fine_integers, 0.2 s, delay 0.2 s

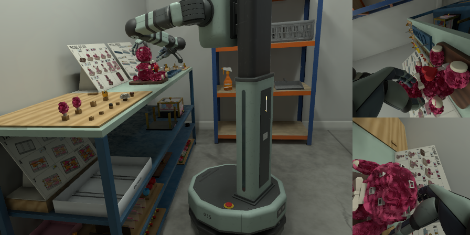R 688 8 966, 19 -7 -98, 35 94 0, 81, tips 13 -11 103, 18 86 105, 3 90 105, -11 90 102. L 519 17 929, 74 44 -51, -61 77 -20, 35, tips 13 -15 105, 20 -63 106, 5 -63 106, -8 -34 55. Base. Camera -676 1108 1026, 67 -68 -28, -72 -69 -7
68812,758,96606,5190,28922,-562,8060,1264,-1063,10320,1792,8578,10531,295,8951,10541,-1055,8994,10217,51859,1699,92884,-8076,19524,1812,3524,1272,-1543,10451,2023,-6334,10556,517,-6320,10559,-832,-3355,5523,0,0,0

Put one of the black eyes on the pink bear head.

68813,727,96614,5189,28919,-568,8060,1252,-1025,10333,1890,8901,10436,290,8968,10538,-1056,8988,10219,51885,780,91060,-6244,18754,2654,3568,1289,-1453,10449,2020,-6341,10553,514,-6327,10556,-830,-3354,5533,5,-5,2
